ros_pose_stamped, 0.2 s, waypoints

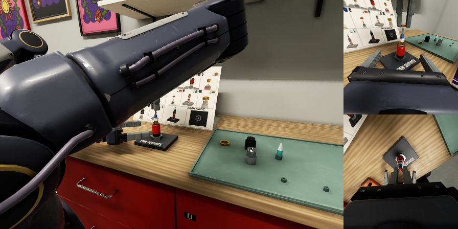R 542 -100 140, 0 0 -100, -60 -80 0, 13. L 502 -61 64, 73 -68 -9, -68 -73 0, 110. Base. Camera 16 -403 288, 87 40 -29, 41 -91 -3
right_pose: {position: {x: 0.5420, y: -0.0997, z: 0.1401}, orientation: {x: -0.948, y: 0.318, z: 0.002, w: 0.000}}
right_gripper: {position: 0.0133}
left_pose: {position: {x: 0.5023, y: -0.0606, z: 0.0640}, orientation: {x: 0.688, y: -0.272, z: 0.627, w: 0.246}}
left_gripper: {position: 0.1098}
base: {forward: 0.0000, left: 0.0000, turn_left: 0.000}

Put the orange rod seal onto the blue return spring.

right_pose: {position: {x: 0.5431, y: -0.0989, z: 0.1383}, orientation: {x: -0.948, y: 0.318, z: 0.002, w: 0.001}}
right_gripper: {position: 0.0105}
left_pose: {position: {x: 0.5023, y: -0.0604, z: 0.0640}, orientation: {x: 0.687, y: -0.272, z: 0.627, w: 0.246}}
base: {forward: 0.0000, left: 0.0002, turn_left: 0.000}
